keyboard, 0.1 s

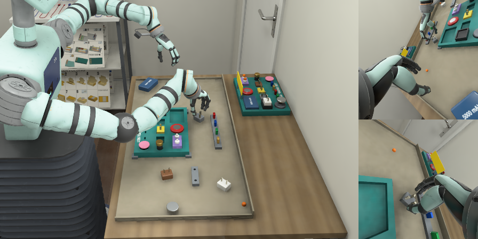R 67 815 1177, 0 100 0, 70 0 71, 40, tips 12 13 104, 18 65 105, 4 65 105. L -58 724 1409, 0 100 0, -86 0 51, 47, tips 12 -9 104, 18 -69 105, 3 -69 105. Base. Camera 1670, -1 59 81, 100 1 0

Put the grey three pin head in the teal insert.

R> f9 x1
